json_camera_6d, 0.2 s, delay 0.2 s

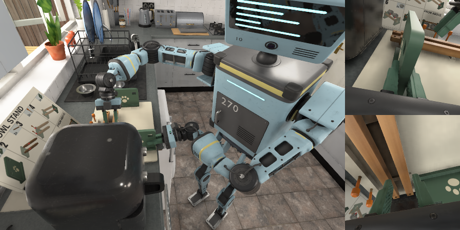R -301 39 884, 3 96 28, 99 -7 14, 36. L -110 123 854, -98 22 -1, -15 -65 74, 14. Base. Camera 708, 5 -76 -65
{"right": {"position": [-0.301, 0.039, 0.884], "rotation": [-0.151, -0.271, 0.951, 0.988, -0.070, 0.137], "gripper": 0.036}, "left": {"position": [-0.110, 0.123, 0.854], "rotation": [-0.157, -0.728, -0.667, -0.154, -0.649, 0.745], "gripper": 0.014}, "base": [0.000, 0.000, 0.000]}

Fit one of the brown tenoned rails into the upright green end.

{"right": {"position": [-0.299, 0.057, 0.888], "rotation": [-0.156, -0.272, 0.949, 0.987, -0.067, 0.144], "gripper": 0.036}, "left": {"position": [-0.110, 0.123, 0.854], "rotation": [-0.156, -0.729, -0.666, -0.152, -0.649, 0.746], "gripper": 0.000}, "base": [0.000, 0.000, 0.000]}
